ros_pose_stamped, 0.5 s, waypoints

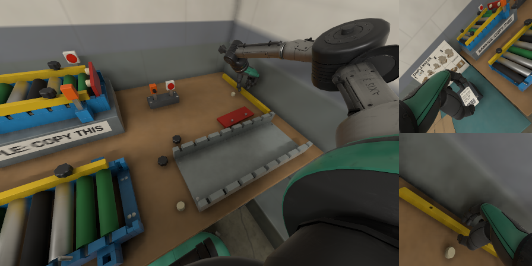R 598 -559 885, 0 -14 -99, 1 -99 14, 30, tips 15 25 124, 24 69 125, 6 70 125, -10 40 66, -21 39 60. L 274 559 1063, 1 0 -100, -98 19 -1, 46, tips 15 -16 124, 24 -78 126, 7 -77 125, -10 -40 66, -22 -39 59. Base. Head -28 40. Camera 147 -40 1253, 56 -36 -75, -46 -88 8
right_pose: {position: {x: 0.5984, y: -0.5587, z: 0.8851}, orientation: {x: 0.998, y: 0.004, z: -0.002, w: 0.069}}
right_gripper: {position: 0.0299}
right_thumb: {thumb_x: 0.0150, thumb_y: 0.0246, thumb_z: 0.1244}
right_index: {index_x: 0.0235, index_y: 0.0693, index_z: 0.1252}
right_middle: {middle_x: 0.0060, middle_y: 0.0696, middle_z: 0.1248}
right_ring: {ring_x: -0.0102, ring_y: 0.0400, ring_z: 0.0661}
right_little: {little_x: -0.0213, little_y: 0.0389, little_z: 0.0597}
left_pose: {position: {x: 0.2738, y: 0.5591, z: 1.0629}, orientation: {x: -0.635, y: 0.773, z: -0.004, w: 0.003}}
left_gripper: {position: 0.0461}
left_thumb: {thumb_x: 0.0152, thumb_y: -0.0163, thumb_z: 0.1243}
left_index: {index_x: 0.0244, index_y: -0.0777, index_z: 0.1258}
left_middle: {middle_x: 0.0065, middle_y: -0.0770, middle_z: 0.1251}
left_ring: {ring_x: -0.0097, ring_y: -0.0400, ring_z: 0.0660}
left_little: {little_x: -0.0216, little_y: -0.0387, little_z: 0.0593}
base: {forward: 0.0000, left: 0.0000, turn_left: 0.000}
head: {pan: -0.490, tilt: 0.699}

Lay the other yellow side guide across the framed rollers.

right_pose: {position: {x: 0.5991, y: -0.5612, z: 0.8736}, orientation: {x: 0.998, y: 0.005, z: -0.002, w: 0.069}}
right_gripper: {position: 0.0301}
right_thumb: {thumb_x: 0.0153, thumb_y: 0.0247, thumb_z: 0.1243}
right_middle: {middle_x: 0.0060, middle_y: 0.0698, middle_z: 0.1248}
right_ring: {ring_x: -0.0103, ring_y: 0.0408, ring_z: 0.0658}
right_little: {little_x: -0.0205, little_y: 0.0389, little_z: 0.0598}
left_pose: {position: {x: 0.2740, y: 0.5591, z: 1.0629}, orientation: {x: -0.635, y: 0.773, z: -0.004, w: 0.003}}
left_gripper: {position: 0.0458}
left_thumb: {thumb_x: 0.0154, thumb_y: -0.0169, thumb_z: 0.1243}
left_index: {index_x: 0.0244, index_y: -0.0778, index_z: 0.1258}
left_middle: {middle_x: 0.0065, middle_y: -0.0769, middle_z: 0.1251}
left_ring: {ring_x: -0.0097, ring_y: -0.0400, ring_z: 0.0659}
left_little: {little_x: -0.0213, little_y: -0.0388, little_z: 0.0586}
base: {forward: 0.0001, left: 0.0000, turn_left: 0.000}
